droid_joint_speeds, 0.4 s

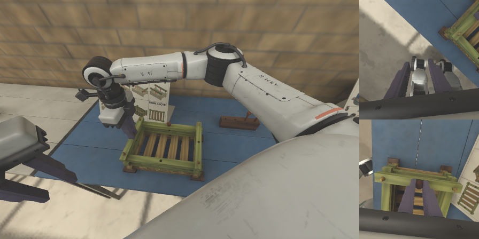R joints 91 11 -91 81 -89 89 16, 476 -4 932, 0 0 -100, 82 -58 0, 16. L joints 108 49 -86 128 -70 96 -84, 326 168 1038, 0 -1 -100, 26 -97 1, 42. Torso joints 365. Base. Camera 138 -38 1332, 59 -32 -75, -48 -88 0

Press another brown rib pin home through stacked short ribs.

[0.04, 0.00, 0.03, 0.01, 0.03, 0.04, 0.01, 1.00, 0.00, 0.00, 0.00, 0.01, 0.00, 0.00, 0.01, 0.67, 0.001, 0.000, 0.000, 0.000]
